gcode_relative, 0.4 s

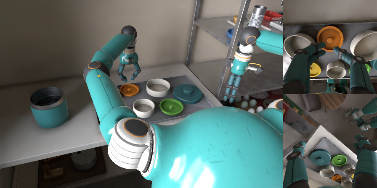R 378 -250 986, 0 0 -100, -76 64 0, 126, tips 0 -75 146, 12 74 147, -12 74 147. L 654 145 911, 0 0 -100, 0 -100 0, 20, tips 0 18 144, 12 -19 145, -12 -19 145. Base. Camera -294 301 1534, 78 -18 -60, -21 -98 2

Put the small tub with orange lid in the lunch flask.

T2 G91 G1 X1.7 Y-2.7 Z-39.5 A0.0 B0.0 C0.0 S27.5
T2 M100 (thumb) 0.0 5.6 2.0
T2 M100 (index) 0.0 -4.1 1.7
T2 M100 (middle) 0.0 -4.1 1.7
